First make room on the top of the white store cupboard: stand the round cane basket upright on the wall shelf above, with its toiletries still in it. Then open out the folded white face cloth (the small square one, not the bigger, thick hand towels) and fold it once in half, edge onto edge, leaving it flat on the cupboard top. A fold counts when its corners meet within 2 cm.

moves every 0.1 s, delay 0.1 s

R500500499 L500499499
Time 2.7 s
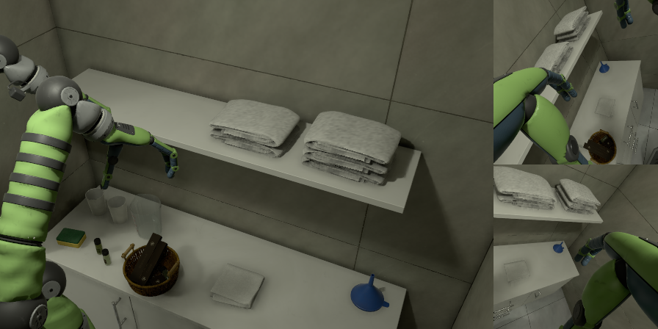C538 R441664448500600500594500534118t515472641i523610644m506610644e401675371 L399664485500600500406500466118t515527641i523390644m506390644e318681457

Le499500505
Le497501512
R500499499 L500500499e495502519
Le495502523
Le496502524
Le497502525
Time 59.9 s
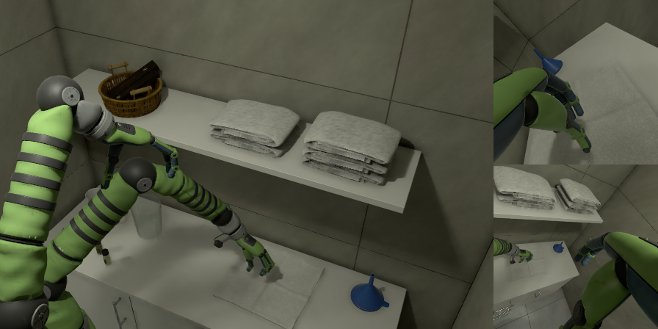C538 R441664448500600500594500534118t515472641i523610644m506610644e401675372 L505834523510599497409511539036t515485647i523434644m506434643e423712507

L432499481502504506500
L432499482502504506500
L432499481501504506500
L442499484501504506500
L462499489
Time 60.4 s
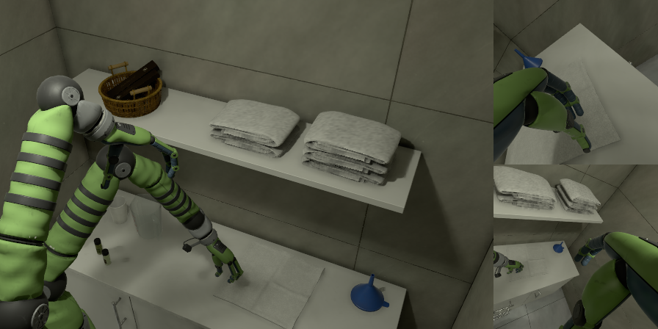C538 R441664448500600500594500534118t515472641i523610644m506610644e401675372 L477834516503600500410503544036t515485647i523434644m506434643e410701507

L482499495
hold
hold
L499499499
L500500499
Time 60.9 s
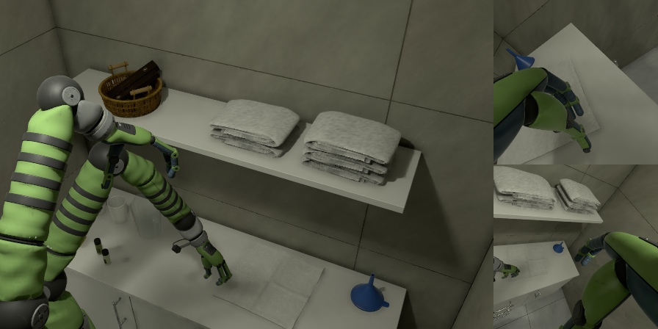C538 R441665448500600500594500534118t515472641i523610644m506610644e401675372 L470834515500600500411500546036t515485647i523434644m506434643e406698507

L508511498501502502500
L518523497502503504500
L521531496503504504500
L518531497503503503500
L510526498
L504522499
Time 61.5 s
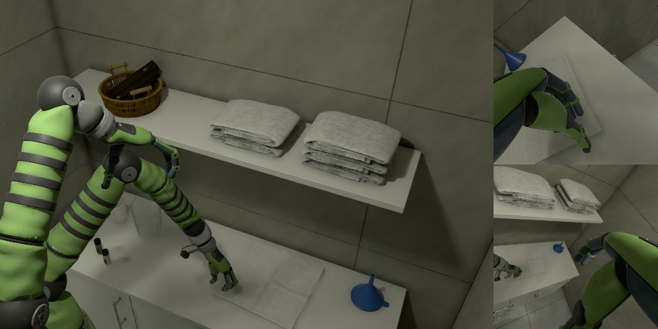C538 R442665448500600500594500534118t515472641i523610644m506610644e401675372 L476843514496600502413495549036t515485647i523434644m506434643e415704506

L501515499500500500500
hold
L499502499
hold
hold
Lt500495500i500504500m500504500
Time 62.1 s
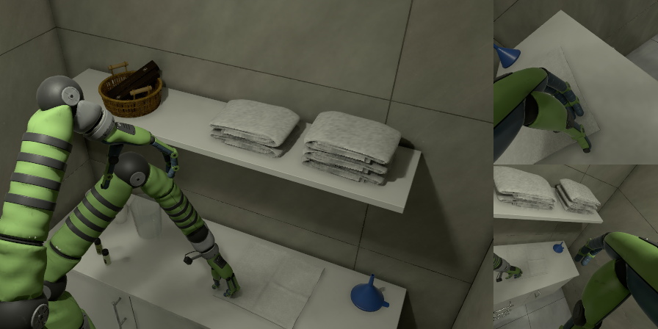C538 R441664448500600500594500534118t515472641i523610644m506610644e401675372 L477849514496600503413495550036t515485647i523434643m506434643e419708507

L500500499
L501500498t500495500i500504500m500504500
L502499498t500495500i500504500m500504500
L503500497t500495500i500504500m500504500
L503500497t500495500i500504501m500504501
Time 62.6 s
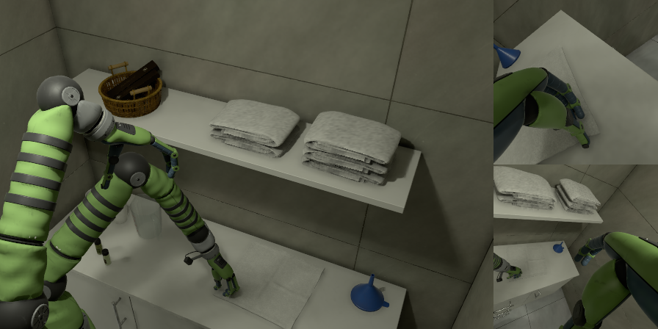C538 R441664448500600500594500534118t515472641i523610644m506610644e401675372 L477849514496600503413495550023t515478647i523440643m506439643e419709507

L503501497t500495500i500504501m500504501
L503500497t500495499i500504500m500505500
L503501497t500495500i500505500m500505500
L503501497t500495500i500505500m500505500
L503500497t500495499i500504500m500505500
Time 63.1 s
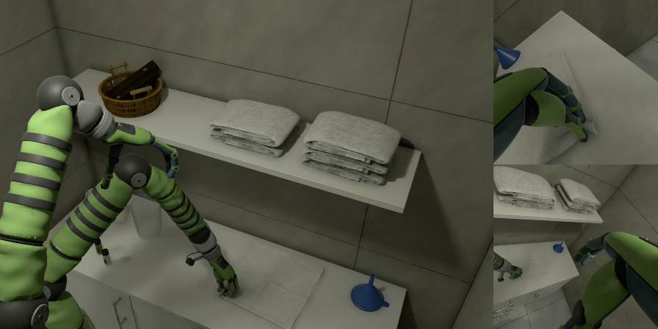C538 R441665448500600500594500534118t515472641i523610644m506610644e401675372 L479849513496600503413495550009t515471646i523447644m506447644e420709507

L503500497i500505500m500505500
L502501497t500495499i500505500m500505500
Lt501500500i500505500m500505500
L500501498t500499500i500501499m500501499
Lt501492499i499503498m500502498
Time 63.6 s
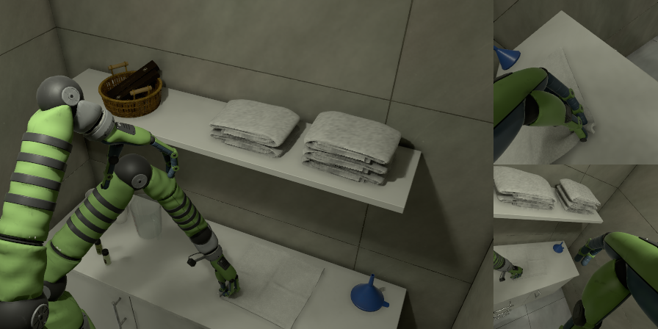C538 R441664448500600500594500534118t515472641i523610644m506610644e401675372 L480849513496600503413495550003t515471646i523453644m506452644e421709506

Lt501485499i498506497m500503498
Lt501482499i498508497m500505498
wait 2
L503483497
L507467495500499500500
L515453491
L521450487
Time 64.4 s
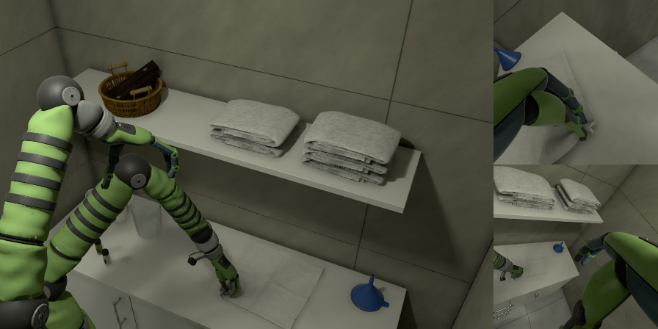C538 R441665448500600500594500534118t515472641i523610644m506610644e401675372 L481846512496600503413495549001t514468646i523452644m506452644e420707505

L528454484
L534459481499500499500
L539466478
L542473476i498509496
L545481474500500499500
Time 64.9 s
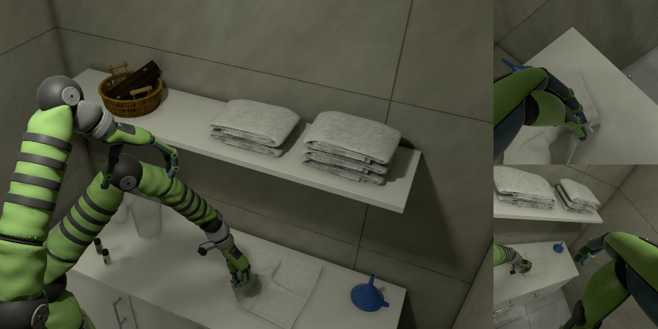C538 R441664448500600500594500534118t515472641i523610644m506610644e401675372 L492828506496600502413496549001t514468646i523452644m506452644e418700494

L547488474500500498500
L548496473
L548503473499500498500
L547512474
L544521475499500498500
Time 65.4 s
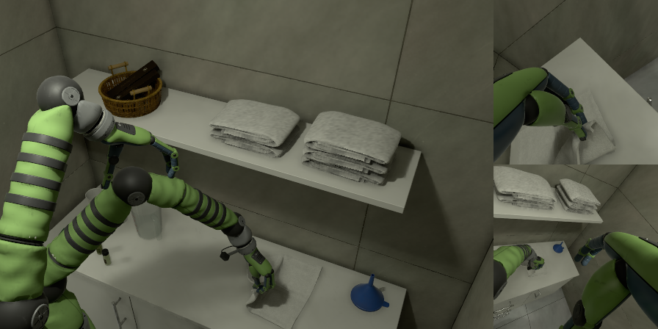C538 R441664448500600500594500534118t515472641i523610644m506610644e401675372 L511824496498600501413497549001t514468646i523452644m506452644e427704484

L539530478
L534536481
L525537486
L518536490
L511532493
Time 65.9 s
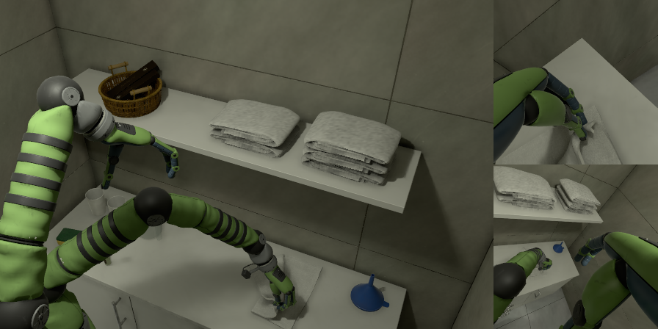C538 R441664448500600500594500534118t515472641i523610644m506610644e401675372 L527835487498600500413499549001t514468646i523452644m506452644e439717479

L506528496
L503519497500500499500
L501510499
hold
hold
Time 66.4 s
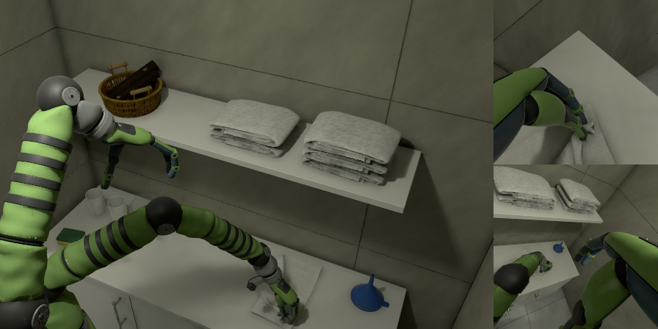C538 R441664448500600500594500534118t515472641i523610644m506610644e401675372 L530846486499600500413499549001t514468646i523452644m506452644e444725480

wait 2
Lt502487499i498506497m499503498
Lt501499500i499496499m500495499
Lt501512501i500486500m500485500
Lt501517500i500483500m500484500
Lt500516500i501486501m500487501
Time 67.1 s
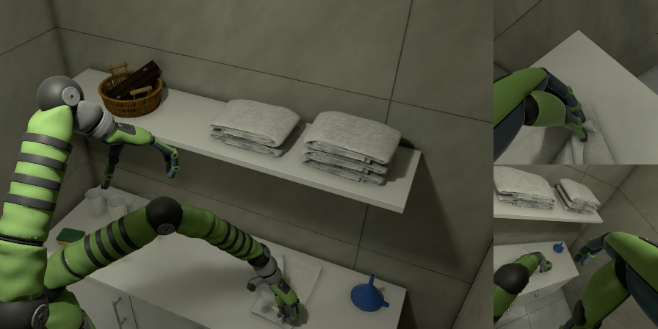C538 R441664448500600500594500534118t515472641i523610644m506610644e401675372 L530846486499600500413499549016t515474647i523443643m506442643e444725480

Lt500508499i500494500m500495500
Lt500502500
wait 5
L500491499
L503478497
L501467501500498500500e491483496
L496466510500495500500e487479500
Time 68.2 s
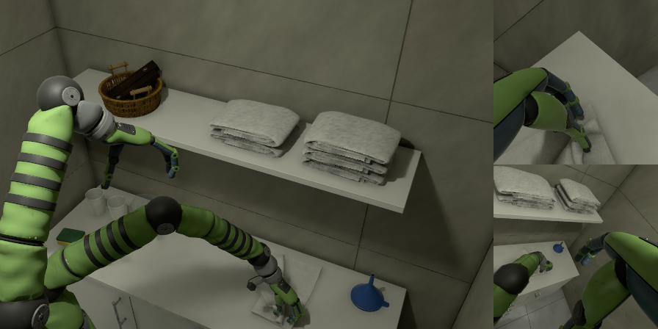C538 R441665448500600500594500534118t515472641i523610644m506610644e401675372 L530844486500600500413500549036t515485647i523434644m506434644e443724480

L485473526500489500500e483477509
L475483543500483500500
L467491554500478499500
L462495561500476500500
L460497563500475500500
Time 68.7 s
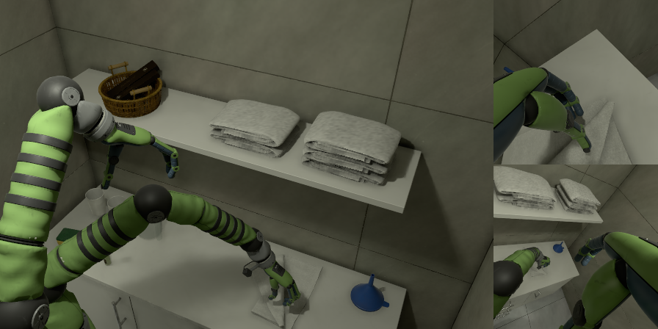C538 R441664448500600500594500534118t515472641i523610644m506610644e401675372 L525834496500600500406500535036t515485647i523434644m506434644e436715483

L459497563500475500500
L459497563500475500500
L459497563500475500500
L460497563500475500500
L460497563501475500500
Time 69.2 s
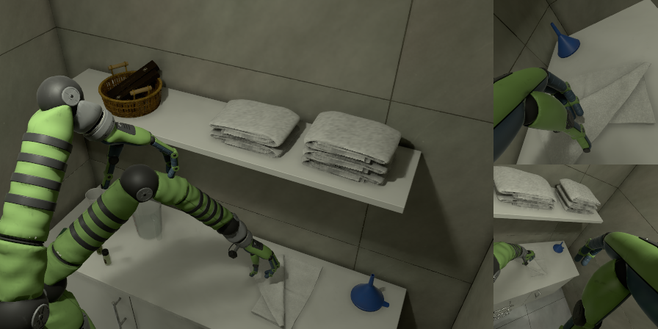C538 R441664448500600500594500534118t515472641i523610644m506610644e401675372 L509833522500600499400500501036t515485647i523434644m506434644e426708495

L466497552501480500500
L478498533501487500500
hold
hold
hold
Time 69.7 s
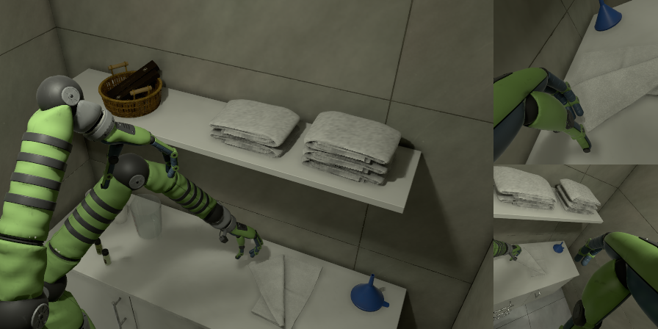C538 R441664448500600500594500534118t515472641i523610644m506610644e401675372 L498833541501600500403501476036t515485647i523434644m506434644e420706503

hold
L512512496499497502500
L523524494499494504500
L529534493499493505500
L524534494499494505500
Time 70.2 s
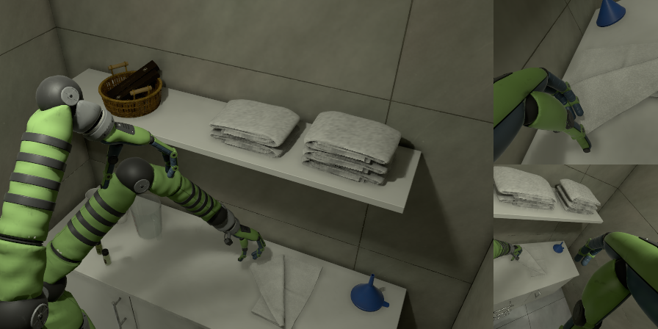C538 R441664448500600500594500534118t515472641i523610644m506610644e401675372 L502837540498600499404498472036t515485647i523434644m506434644e423709502

L514529496
L506523498
L502515499
hold
hold
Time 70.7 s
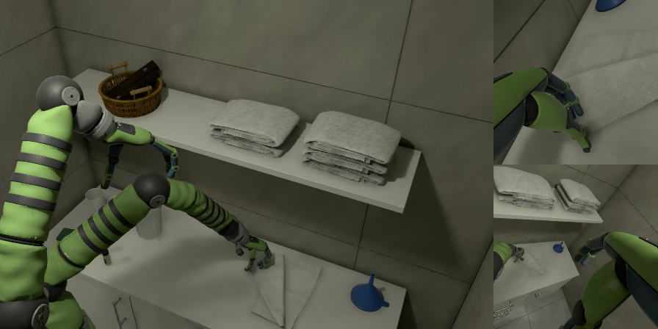C538 R441664448500600500594500534118t515472641i523610644m506610644e401675372 L507848539494600498405494468036t515485647i523434644m506434644e433719499

hold
L499499499
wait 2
Lt500495500i500504500m500505500
L500499499501500499500
L501499500t500495500i500504500m500505500
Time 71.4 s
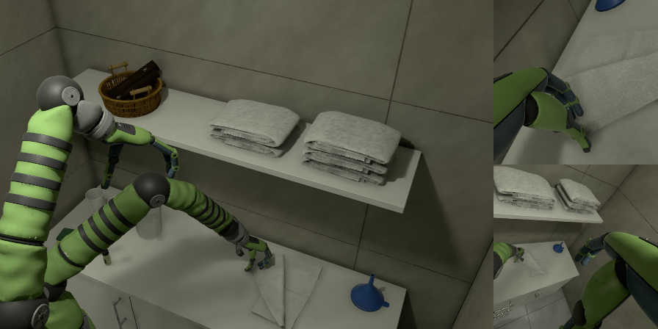C538 R441664448500600500594500534118t515472641i523610644m506610644e401675372 L507848539495600498405494468034t515484647i523435643m506435643e433719500

L502499500t500495500i500504500m500505500
L502500500t500495500i500504500m500505500
L503500500t500495500i500504500m500505500
L503500500t500495499i500504500m500505500
L503501500t500496499i500504500m500505500
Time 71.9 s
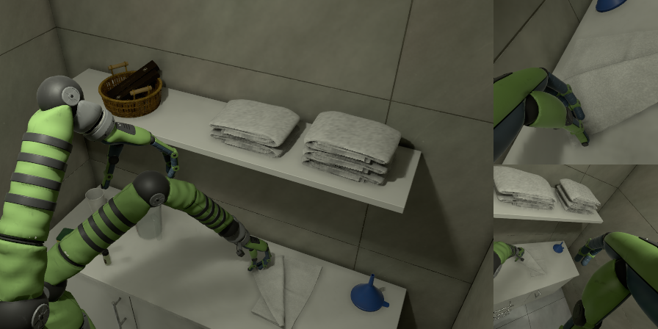C538 R441664448500600500594500534118t515472641i523610644m506610644e401675372 L508849539495600499405495468018t515476647i523442643m506443643e433720501

L503501500t500495499i500504500m500505500
L503502500t500495499i500504500m500505500
L503501500t499495499i500504500m500505500
L503501500t499495499i500504500m500505500
L503501500t499500500i500504501m500505500
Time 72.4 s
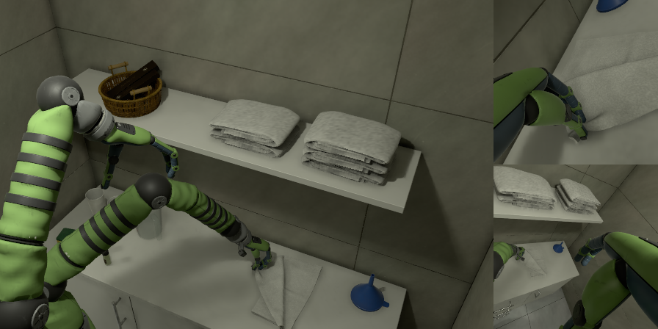C538 R441664448500600500594500534118t515472641i523610644m506610644e401675372 L509849540496600499405495468003t516468646i523448643m506450644e434721500

Li500504501m500501500
Li500505500m500499500
Lt500499500i500505500
Lt500496500i500502499m500502500
Lt500490500i499504498m500504499
